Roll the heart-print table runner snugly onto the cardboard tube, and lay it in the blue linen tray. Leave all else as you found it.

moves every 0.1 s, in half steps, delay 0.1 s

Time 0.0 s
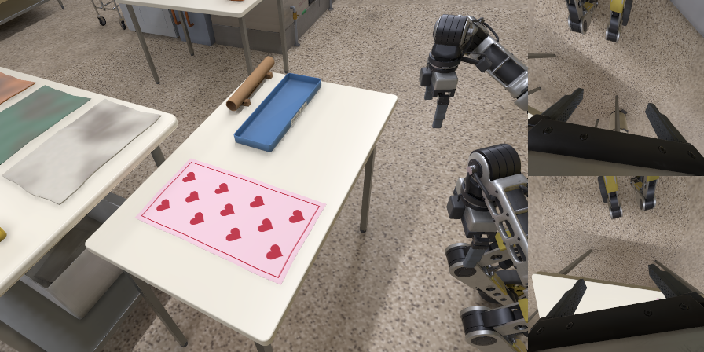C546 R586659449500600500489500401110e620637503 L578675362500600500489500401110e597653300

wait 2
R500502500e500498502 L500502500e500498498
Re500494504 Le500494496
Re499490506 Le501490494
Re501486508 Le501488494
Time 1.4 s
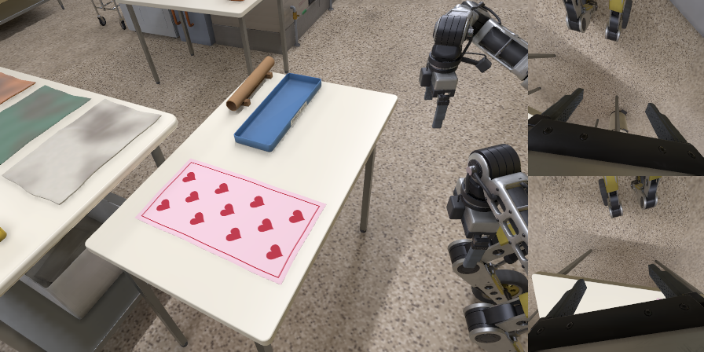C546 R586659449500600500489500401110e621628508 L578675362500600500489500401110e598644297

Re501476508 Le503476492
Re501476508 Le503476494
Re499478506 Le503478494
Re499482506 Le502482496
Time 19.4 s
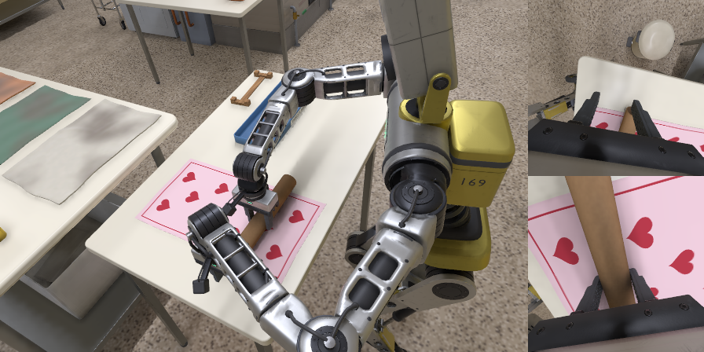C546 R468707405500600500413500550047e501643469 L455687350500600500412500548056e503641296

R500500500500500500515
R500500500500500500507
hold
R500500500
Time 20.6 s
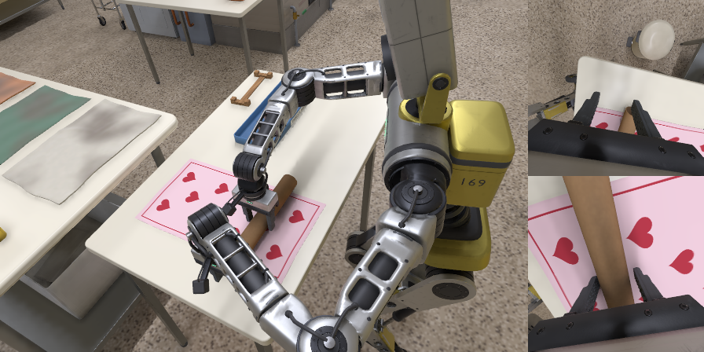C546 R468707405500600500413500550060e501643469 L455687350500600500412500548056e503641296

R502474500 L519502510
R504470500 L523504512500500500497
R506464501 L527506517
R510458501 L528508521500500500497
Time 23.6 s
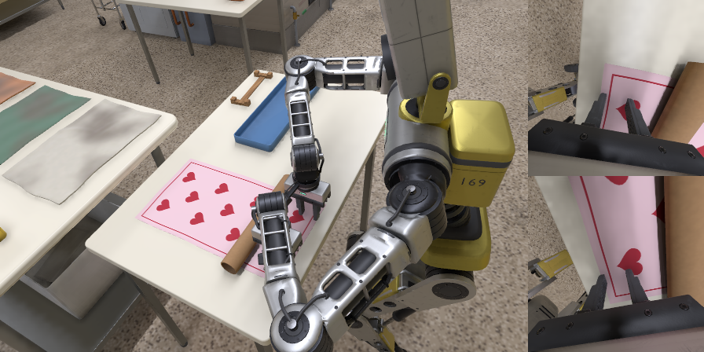C546 R501710412500600500413500550034e504641483 L481710376499600500413499550034e494651305

R498508502502500500500 L498508498500500498500
R496508502 L498510498
hold
R498508502500500500497
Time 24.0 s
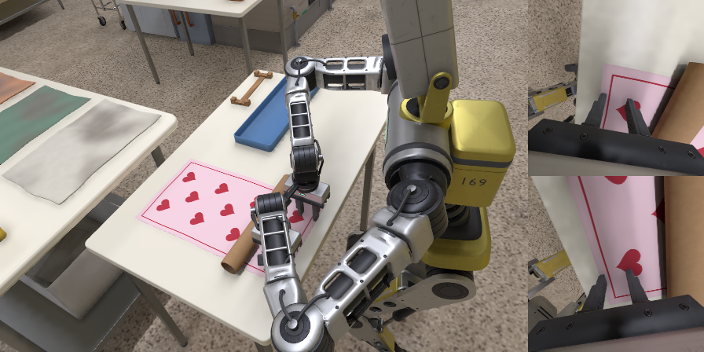C546 R501711412500600500413500550034e504642482 L481711376500600500413500550034e494651305

R498508502500500500496
R498508502500500500509
hold
hold
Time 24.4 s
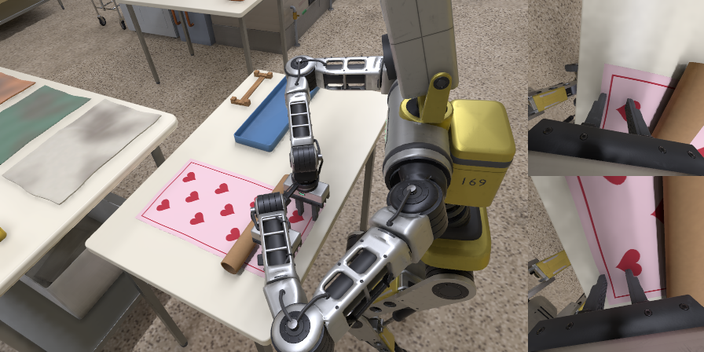C546 R501711412500600500413500550033e504642483 L481711376500600500413500550034e494651305

hold
R500506502 L498508498
R500506502502500500490 L498506498500500500490
R498504504502500500490 L496506500500500500490
R495504506502500500494 L494506501500500502490
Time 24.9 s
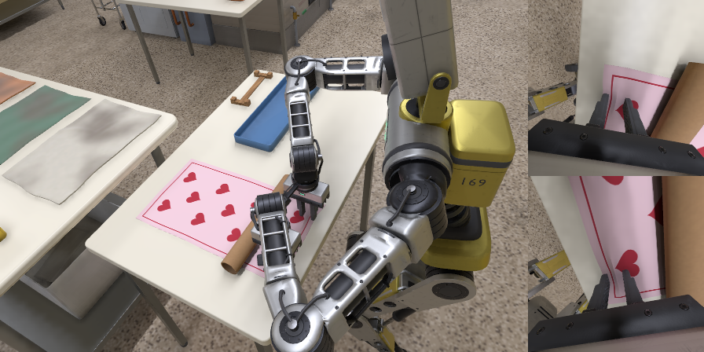C546 R501711412500600500413500550023e504642483 L481711376500600500413500550025e494651305

R491506505 L492506503500500502494
R491506505500500500492 L492506503500500500495
R491506507 L492506503
R491506507500500500496 L492506503500500500495
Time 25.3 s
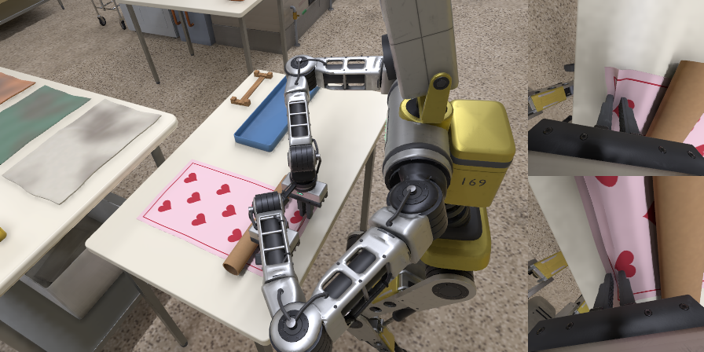C546 R499711413500600500413500550011e504642483 L480711377500600500413500550012e493651306

R491506505 L492506503
R493506505502500500495 L492506501500500500495
R493506505 L492506501
R493506505 L494506501
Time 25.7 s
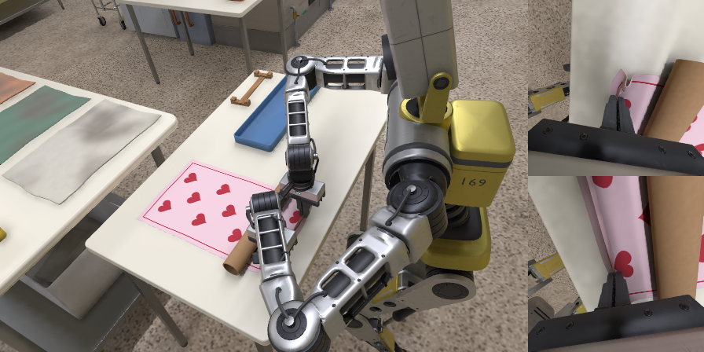C546 R498711413500600500413500549002e504642484 L478711378500600500413500550002e493651307

hold
hold
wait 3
R498498502 L496500502
R498490502 L494492503
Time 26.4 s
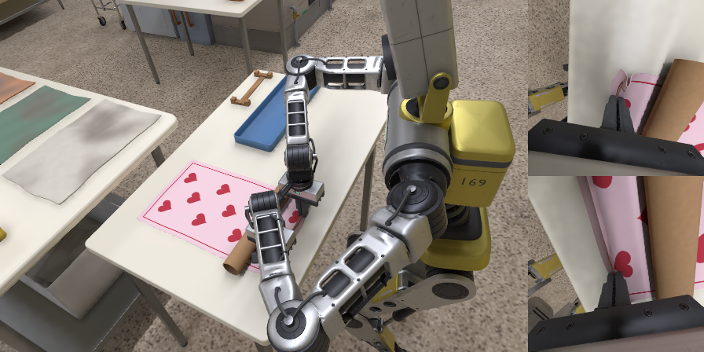C546 R498710413500600500413500549002e504641484 L478710378500600500413500550002e492651307

R498482502 L496484504
R498476502 L498478504
R494474503 L494476503
R492472503 L492474503
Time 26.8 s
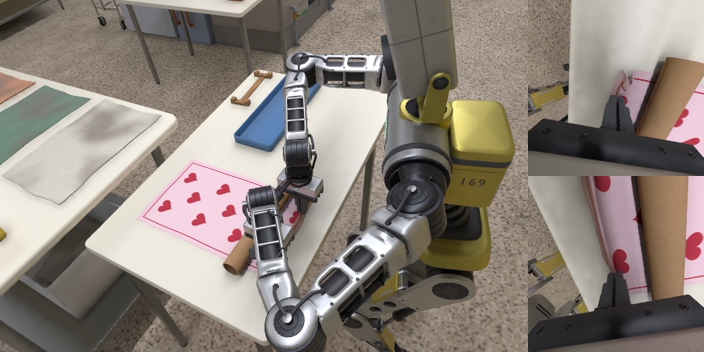C546 R497706414500600500413500549002e504640484 L477707379500600500413500550002e492650308

R487472507498500498500 L489472507498500498500
R485474509498500496500 L485472509496500498500
R483476510497500494500 L483474510496500496500
R483478510495500493500 L483476510497500492500
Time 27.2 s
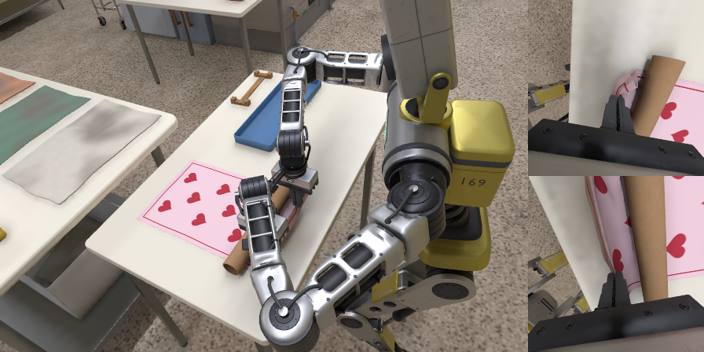C546 R494700415502600499413502549002e505637486 L474701380502600499413502550002e490648310

R481482512495500491500 L481480512495500489500
R479484512495500489500 L479484512493500489500
R479488512493500487500 L477488512493500489500
R479492512493500487500 L479492512493500489500
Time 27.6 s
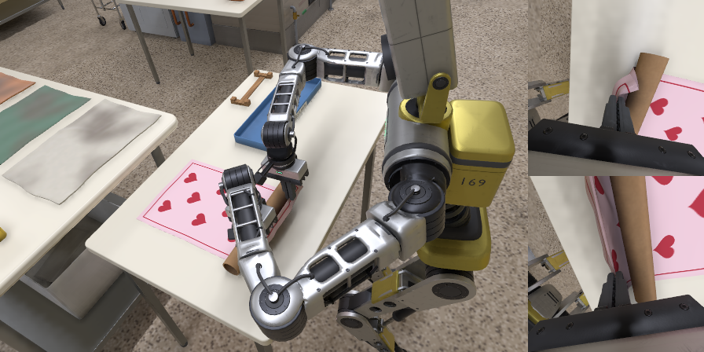C546 R490696418509599495414511549002e506636489 L470696383510599495414511549002e485647316

R481496512493500487500 L481496512493500489500
R483498510493500489500 L483498508493500489500
R489500507 L489500505
hold
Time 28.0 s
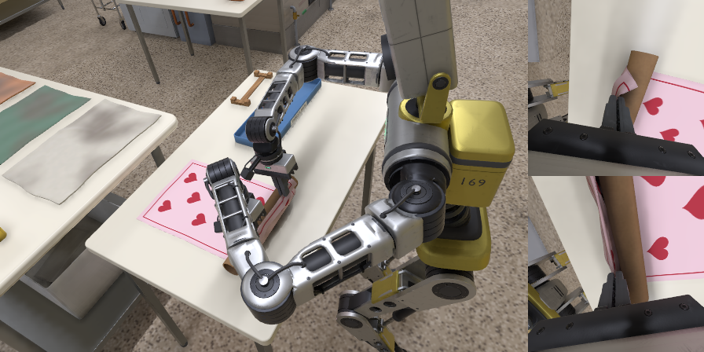C546 R486695420518598490415520548002e506638491 L465695385518598490415520549002e482647323

R502500500500500500500
hold
R500500500
hold
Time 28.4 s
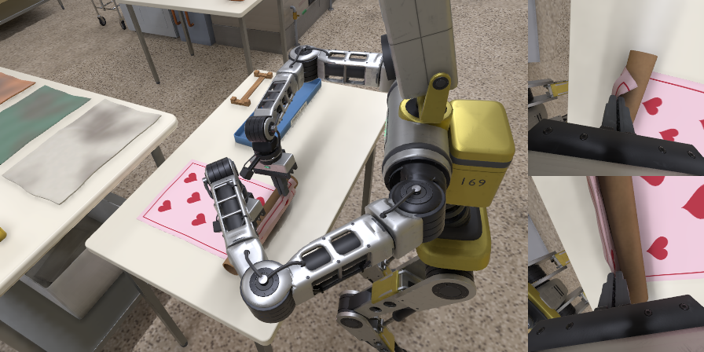C546 R486695421518598490415521548002e507639491 L465696385517598490415520549002e481647323

hold
R496502502497500494500 L496500504497500494500
R489502505493500489500 L491500505493500487500
R485502509493500485500 L485502509491500485500e485492533
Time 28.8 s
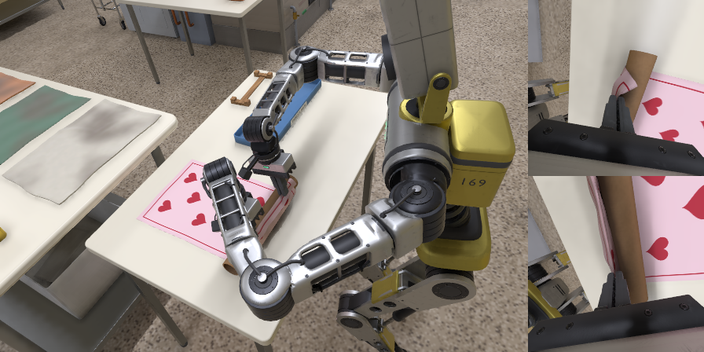C546 R485695421521597488416524548002e507639491 L465695385521597488416524548002e481647324

R483500510493500485500 L483502510491500485500
R481502510491500485500 L481500510491500485500e484488543
R481502510489500485500 L481500510491500485500
R481502510492500483500 L481502512491500485500e488488545
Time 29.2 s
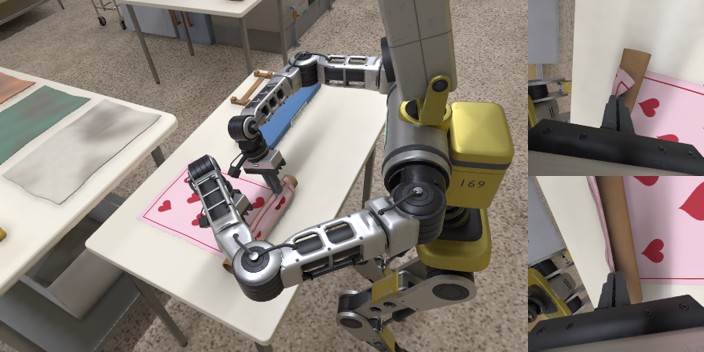C546 R481696423532593482419536546002e507643491 L461696388532593482419537546002e477645333

R481502510491500485500 L481502512491500485500
R481502510491500485500 L479500510489500485500e489490553
R481502510491500485500 L483502510491500485500
R483502508491500485500 L485500509491500487500e496494546
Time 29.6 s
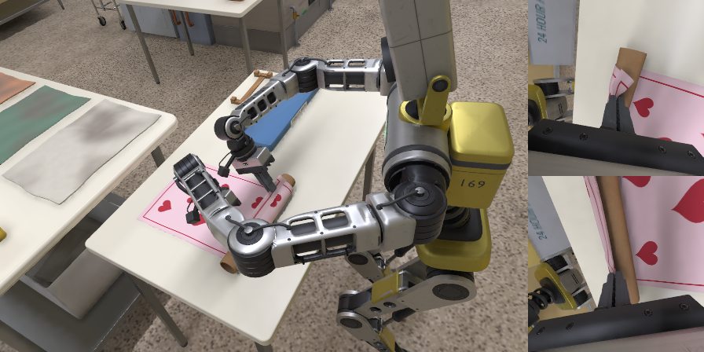C546 R477696425542587476424549543002e506646489 L457696390543587475424549543002e475643343

R487500507493500487500 L487500507493500489500
R491502505495500491500 L489502507495500491500e496494540
R491502505495500493500 L491504505495500491500
R496500504496500496500
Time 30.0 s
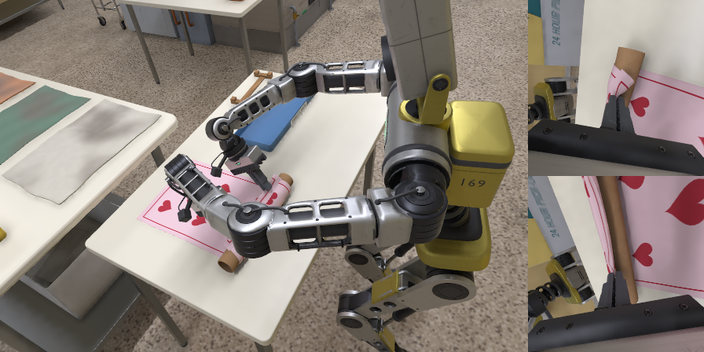C546 R474696427550582472429557540002e505648485 L454696392550582472429558540002e474642353

hold
R500500498 L500500500
hold
hold
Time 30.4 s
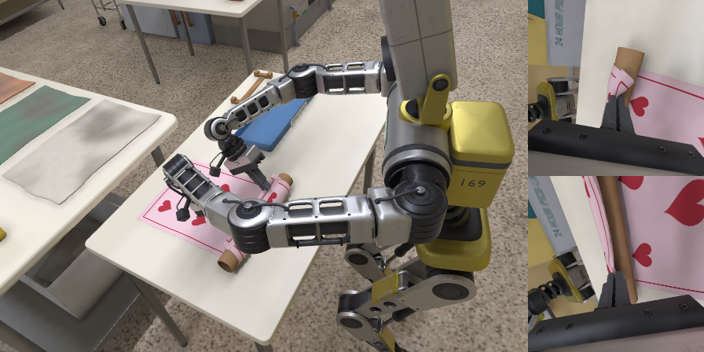C546 R474696427551581471429559540002e505648485 L454696392551581471429559540002e474642355

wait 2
R500500500500500498515 L500500500500500500515
R500500500500500498508 L500500500500500500508
R500500500500500500500
hold
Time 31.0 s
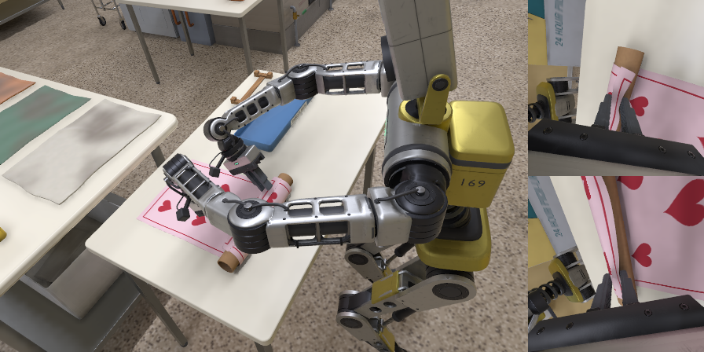C546 R474696427551581471430559540015e505648484 L454696392551581471429559540013e474642355

R500500500500500500516 L500500500500500500516
R500498500 L500498500e500490500
hold
hold
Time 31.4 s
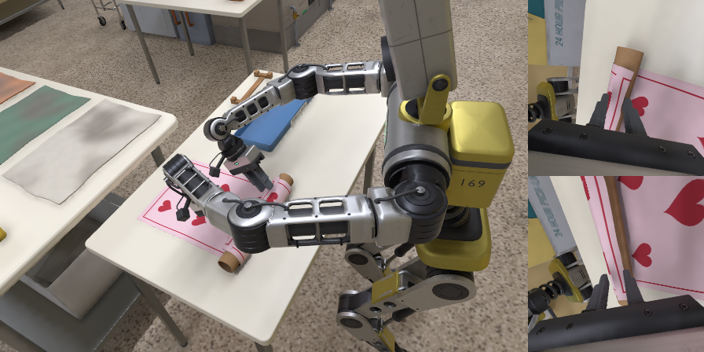C546 R474696427551581471430559540026e505648484 L454696392551581471429559540026e474641355

R500498500500500500516 L500498500500500500516
R498496500502500502500 L498496500502500502500e498488498
R498492502503500506512 L498492500504500504512
R500488500507500511500 L498490500505500511500e502476478
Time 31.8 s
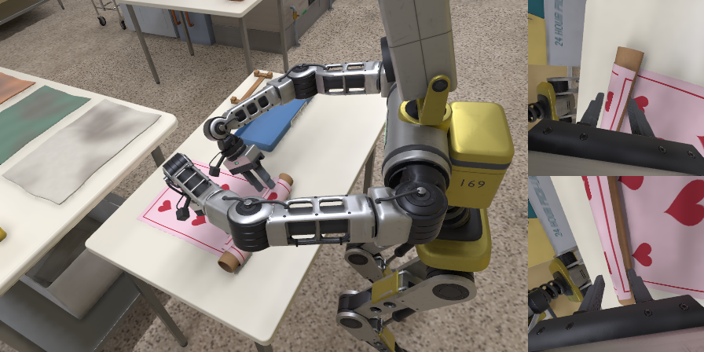C546 R474696427551581472429558540042e505648484 L453696392550581471429558540042e474640355

R500486500509502515510 L500488500509500515510
R502486498510500521500 L502486498512500519500
R504488498514500523504 L504486498514500523504
R506490497516500526500 L506490497516500526500e510474441
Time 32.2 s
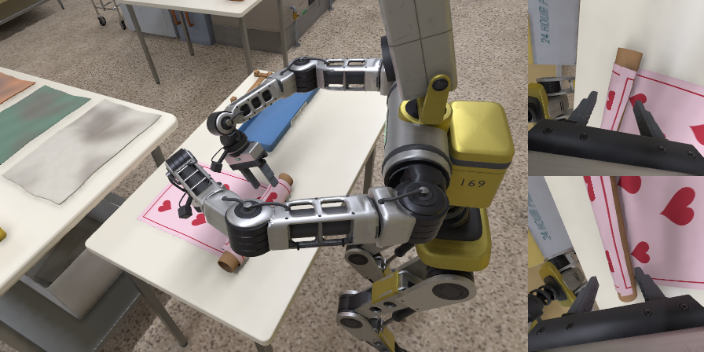C546 R474693427541588477423547543064e505644488 L453693392541588477423547544064e474635348

R506494497515500528500 L508492497515500528500
R507498495515500528500 L509496495515500528500
R507500495514500525500 L509500495516500526500
R506500497514500523500 L508502497514500523500
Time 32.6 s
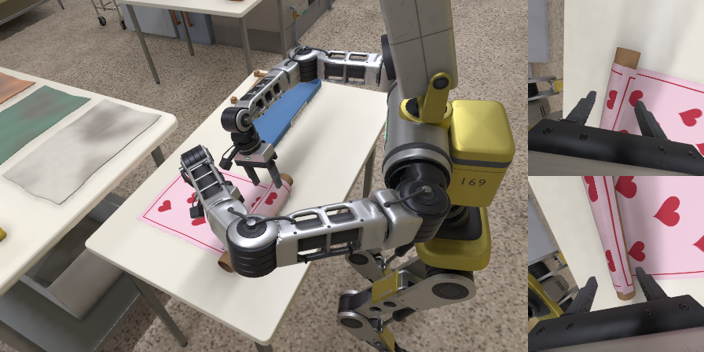C546 R475691426522597488416525548068e506638491 L455691391522597487416525548068e477631335

R506500499510500517500 L506502499510500517500
R504502498505500509500
hold
L498500500500500500500
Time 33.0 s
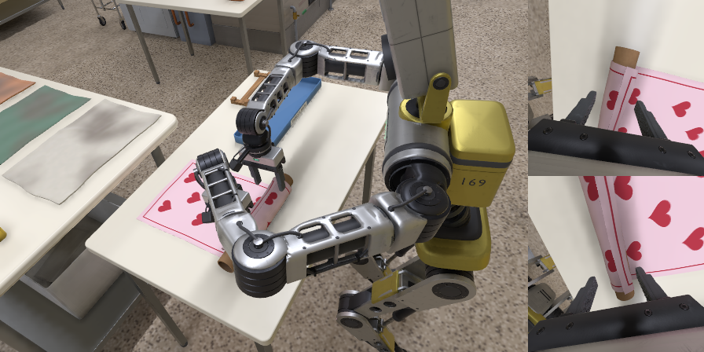C546 R476692426509599495414510549068e507635491 L457692390509599495414511549068e480630327

hold
hold
R489506507502500504512 L489506505504500504512
R479514514505500509500 L479512510505500511500
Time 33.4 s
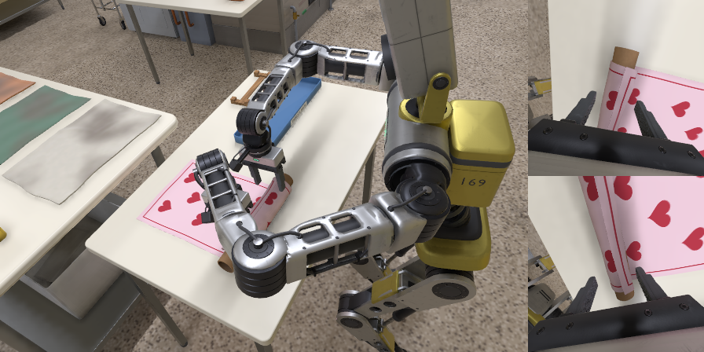C546 R476692426509600495414510549069e507635491 L456692391509600495414510549068e480630327

R481518512505500511500 L479518510505500511500
R487520507505500509500 L485522509505500509500
R489522507503500506500 L489522505503500506500
R491520505504500504500 L492520503504500504500
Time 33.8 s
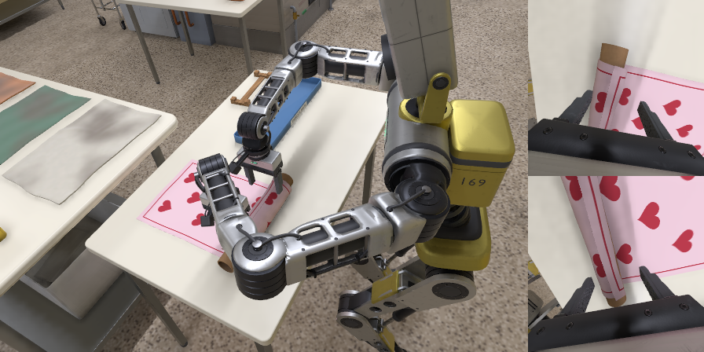C546 R472696428502600499413502550080e507635491 L452696393502600499413502550080e479632327

R493516505502500502500 L494518503
R494512503 L494514503
R493506505 L493506505
R491502505 L491498505
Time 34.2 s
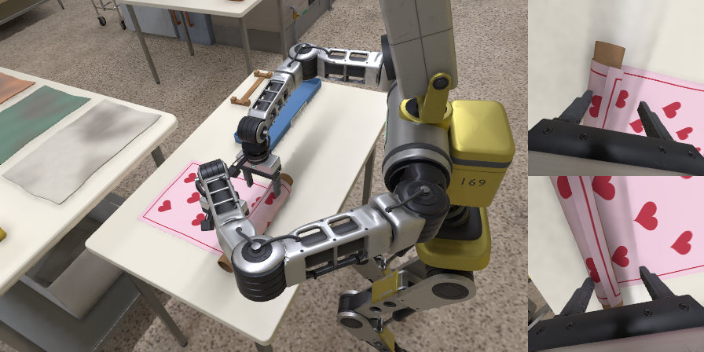C546 R471699429500600500413500549080e506637491 L450699393500600500413500550081e479634328

R489498507 L489498505
R487496509 L485496509
R483496510 L483496510e494492518
R481498510 L481498510
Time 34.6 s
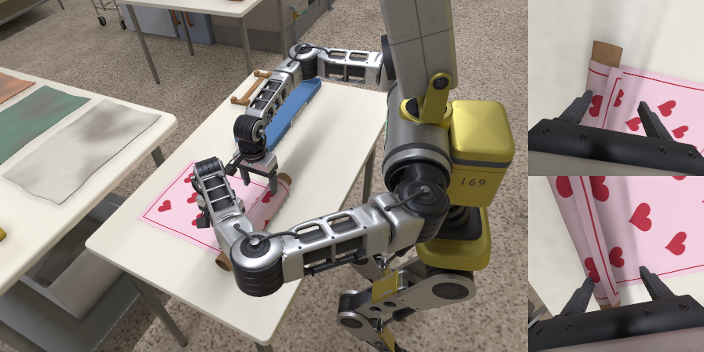C546 R468699431501600500413500549080e507637491 L448699395500600500413500550080e478634330

R481498510 L479500510
R481500508 L481500512
R481500508 L483500510
R483500510 L483500510
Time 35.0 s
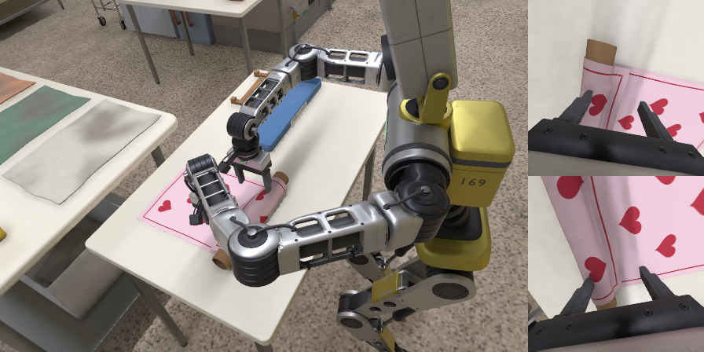C546 R464698433501600500413501549080e506637491 L443698397500600500413500550080e477634334

R487500509 L485500509
R489500507 L489500505
hold
hold
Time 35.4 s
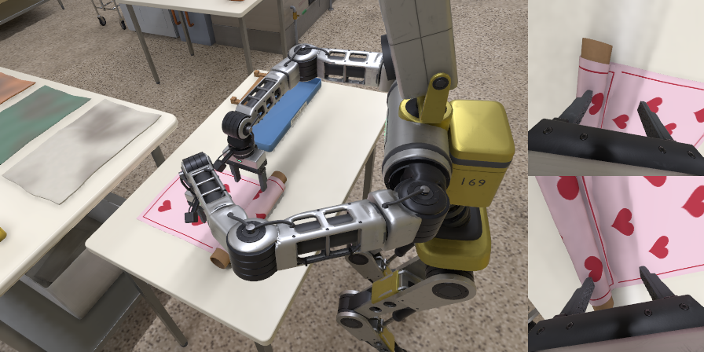C546 R461698435501600500413500550080e506637490 L441698399500600500413500550080e476634337

L500500500
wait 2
R502500498 L504500498
R506500497 L506500497
R511500493 L511500493
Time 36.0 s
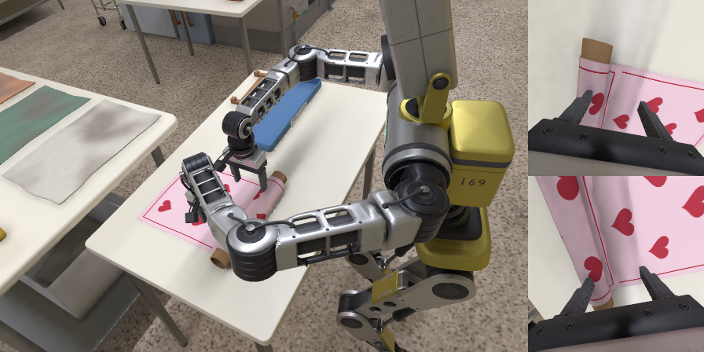C546 R462698434500600500413500549080e506637490 L441698399500600500413500550080e476634336

R515500491 L515500491
R519500492 L519500490
R519500490 L519502488
R519502488 L519502488
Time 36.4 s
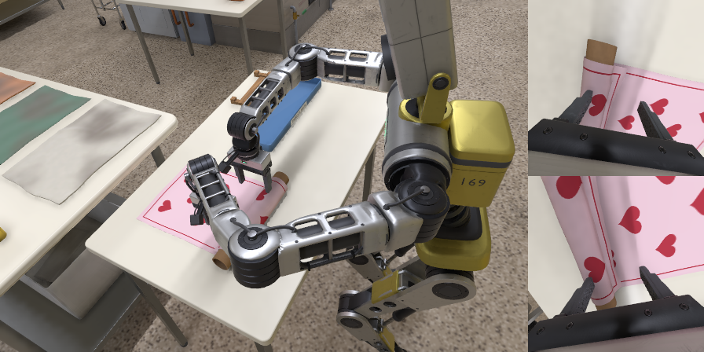C546 R465698432500600500413500550080e506637491 L445698397500600500413500550080e477634333

R519502488 L519502488
R521504488 L521504490
R521504488 L519506490
R519506490 L517506490
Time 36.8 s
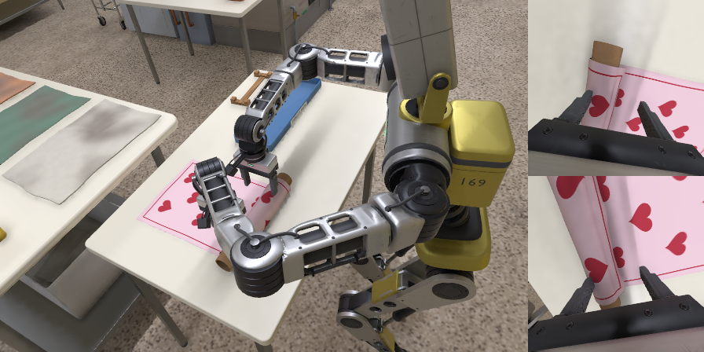C546 R470699430500600500413500550080e507637491 L449699394500600500413500550080e478634329

R515506491 L515506491
R511504493 L511504493
R509502495 L509504495
R511498493 L511500493e505492490
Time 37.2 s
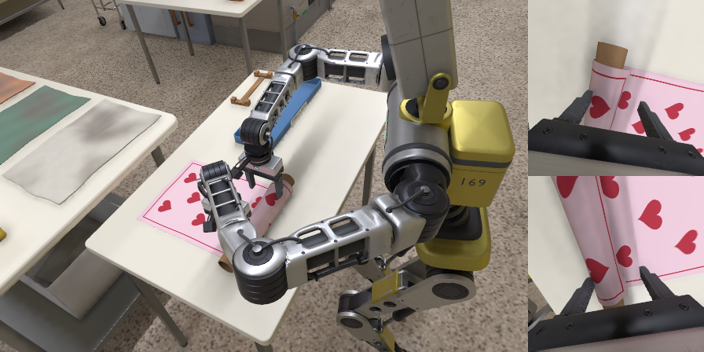C546 R472700428500600500413500550080e506637491 L452700392500600500413500550080e480634327

R515496493e500492500 L513496491
R515494491 L515494493
R513498493 L515498493
R509502495 L509502495
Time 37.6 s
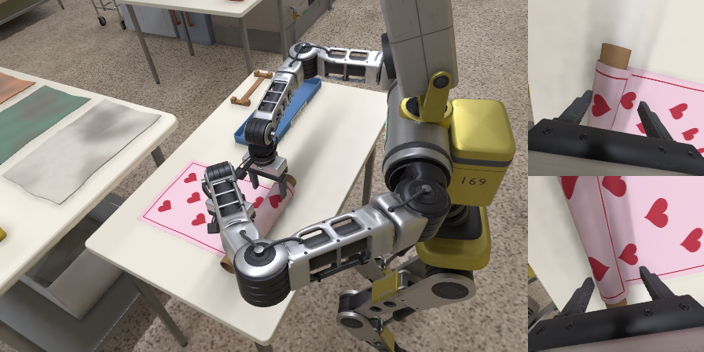C546 R476699426500600500413500550080e506636491 L455699391500600500413500550080e481632324

hold
hold
hold
R506502501503500506500 L502502496501500506500
R512506499505500511500 L505504492505500511500
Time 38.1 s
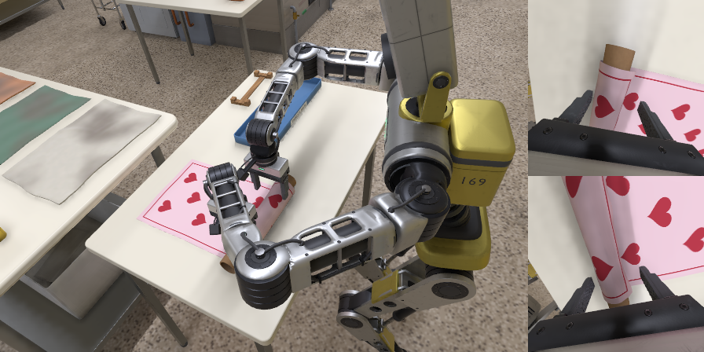C546 R476699426500600500413500549080e506636491 L456699390500600500413500550080e481632324

R514508499508500517500 L507508489510498517500
R512510503512500521503 L505512488512498521503
R510512503514500523500 L503514488514500523500
R510516505514500523491 L501516490514500523491
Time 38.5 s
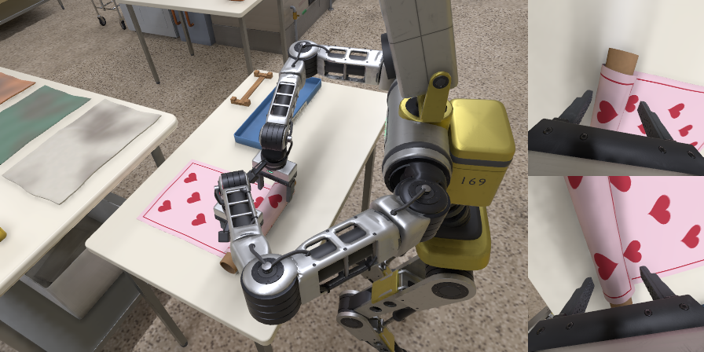C546 R479701426488599506414487549083e506634491 L457701388488599506414486548083e484634317

R508516505514500523500 L499516492514500523500
R504514504514500523487 L498514496514500523496
R500510502512500521500 L500510498512500519500
R500506500510500517496 L500506500508500517496
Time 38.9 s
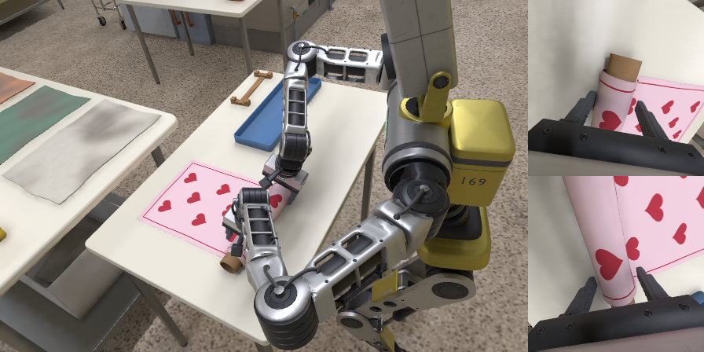C546 R480704427471594517418466547070e505633487 L457704386470594517418466546070e490637309

R500504502507500513500 L500504500507500513500
R500502500505498509500 L500502500505502509500
hold
hold
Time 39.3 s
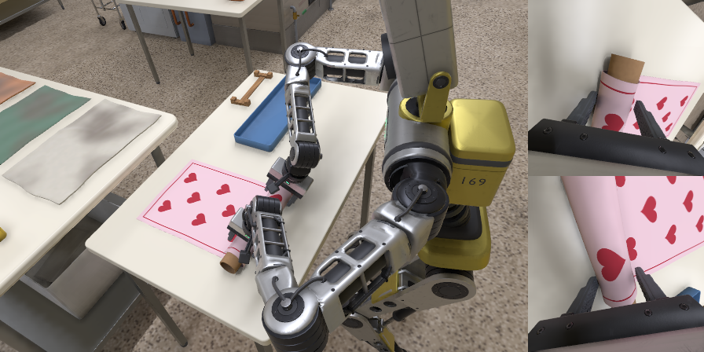C546 R480705427461589522422455544066e504633484 L457705386461589522422455544066e492639306

hold
R500500500500500500497 L500500500500500500497
R500502500
R500502500500500500497 L500502500500498500497
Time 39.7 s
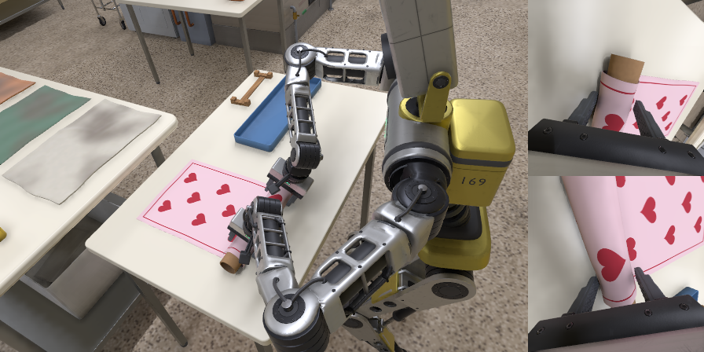C546 R480705427461589522422455544063e504633483 L457705386461589522423455544063e493639305

hold
R500500500500500500497 L500500500500500500497
hold
R500500500500500500497 L500500500500500500497
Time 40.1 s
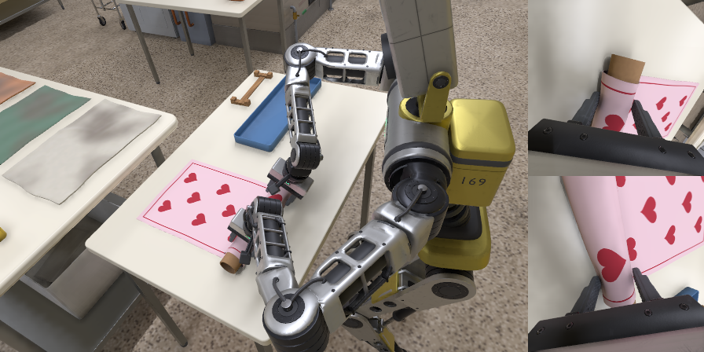C546 R480705427460589522422455544057e504633483 L457705386461589522422455544057e492639306

hold
R500500500500500500497 L500500500500500500497
hold
R500500500500500500497 L500500500500500500497
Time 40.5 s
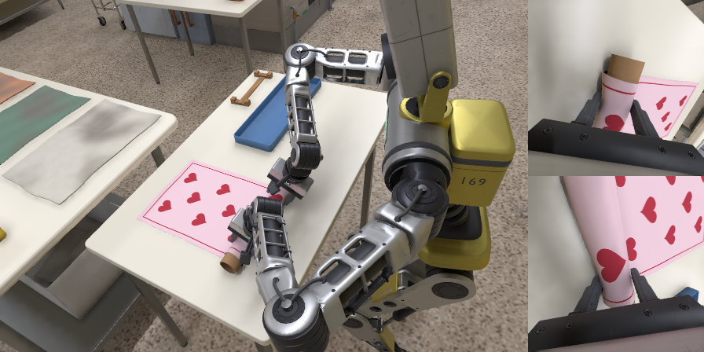C546 R480705427460589522422455544051e504633483 L457705386461589522422455544051e492639306

hold
R500500500500500500497 L500500500500500500497
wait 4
R498500502497500494500 L500500500497500494500
R498498502493500487500 L498500500493500487500
R496498502488500481500 L496500502488500481500
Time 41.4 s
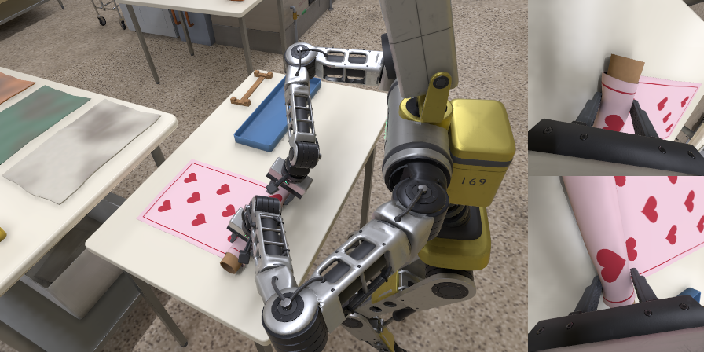C546 R480705427463591521421458545050e504633484 L457705386463591521421458544050e492639306

R496498502486500475500e506506517 L496498502484500476500e475480534
R496500504485500470500 L496498504485500472500
R496500504483500470497 L496498502483500470500
R496500504481500468500 L496500502483500468500
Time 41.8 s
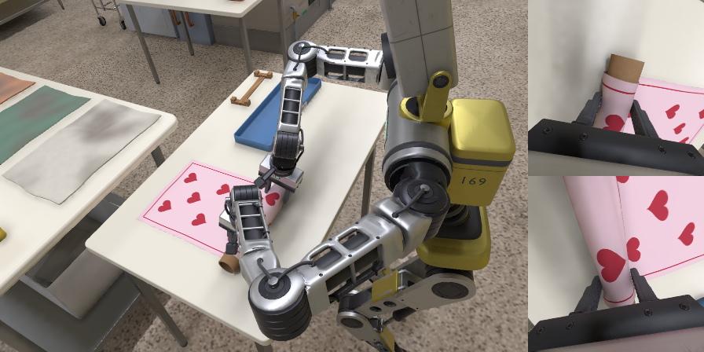C546 R479705428482598511415479548050e506634489 L456705387482598510415479548050e487636313

R496498504481500468500 L494500501483500468500
R496500504483500470500 L496500502483502470500
R496500504483500470500 L496500504481500470500
R498500502483500468500 L496500502481500470500
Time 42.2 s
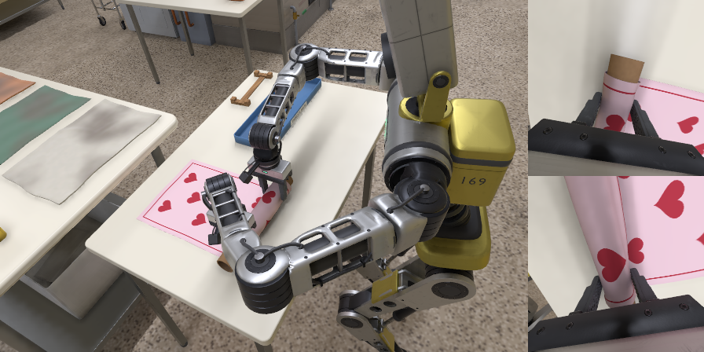C546 R478705428505600497413506549050e508639494 L455705387505600497413506549050e481635323

R496500502483500468500 L496500502483500470500
R496500502483500468500 L496500502483500470500e482504561
R496500504483500470500 L496500504483500470500
R496500504483502472500 L494500503483500470500
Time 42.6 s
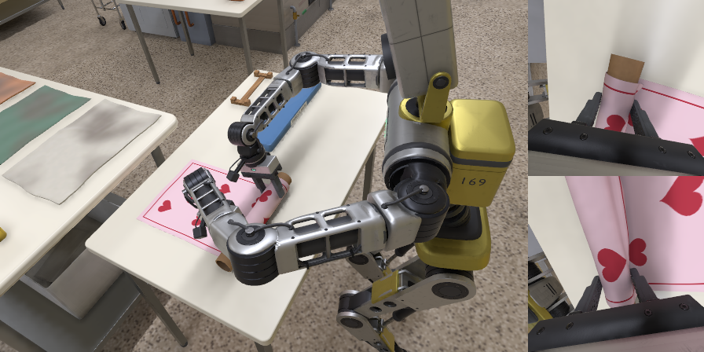C546 R477705429529594484418533546050e508644493 L454705388529594484418533546050e476636336

R498502502485502472500 L496500502485500472500
R498502502488500479500 L498502500488500479500
R498502502491500485500 L498502500491500487500
R498500502497500492500 L500500502495500493500
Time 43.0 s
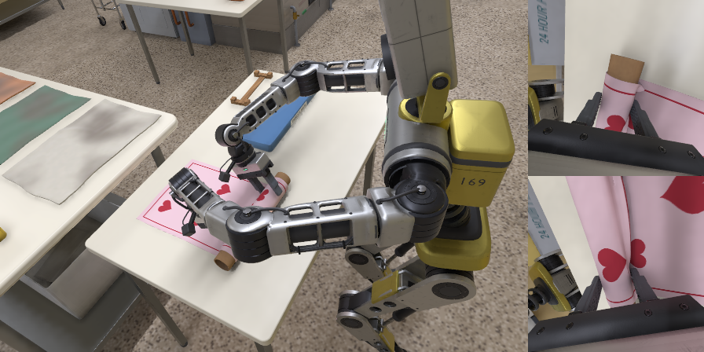C546 R476705429545585474426552542050e507649490 L453705388546585475426553542050e474640349

hold
hold
R500496498498500498500 L500496498498502498500
R502492498497500494500 L498492496497500494500
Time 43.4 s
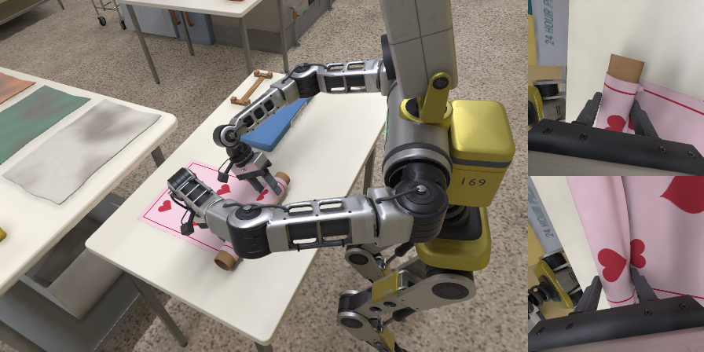C546 R476705430548584473427555541050e507650489 L453705388548584473427555541050e474641352

R502490500495500489500 L500490498495500489500
R502490500493500487500 L500490498493500489500
R500492502495500489500 L500492498493500489500
R500494502497500492500 L498494500495500491500
